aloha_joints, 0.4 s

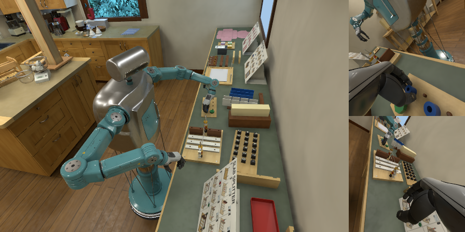R joints 63 95 -60 132 96 -50 -9, 358 -310 1074, 0 0 -100, 71 70 0, 33, tips 15 23 124, 22 70 125, 4 71 125. L joints 59 58 -69 63 113 -85 -112, 423 400 891, 0 0 -100, 31 95 0, 17, tips 15 -27 124, 21 -61 126, 4 -58 125. Torso joints 371. Base. Camera 581 -870 1893, -25 73 -63, 96 25 -9
[1.029, 1.009, -1.197, 1.098, 1.981, -1.490, -1.946, 0.18, 0.015, -0.027, 0.124, 0.021, -0.061, 0.126, 0.004, -0.058, 0.125, 1.091, 1.651, -1.039, 2.304, 1.674, -0.877, -0.150, 0.34, 0.015, 0.023, 0.124, 0.022, 0.070, 0.125, 0.004, 0.071, 0.125, 0.371, 0.000, 0.000, 0.000]

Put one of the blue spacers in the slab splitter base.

[1.029, 1.009, -1.197, 1.097, 1.981, -1.490, -1.946, 0.00, 0.016, -0.037, 0.122, 0.021, -0.055, 0.124, 0.004, -0.057, 0.124, 1.091, 1.651, -1.039, 2.304, 1.674, -0.877, -0.150, 0.34, 0.015, 0.023, 0.124, 0.022, 0.070, 0.126, 0.004, 0.071, 0.125, 0.371, 0.000, 0.000, 0.000]
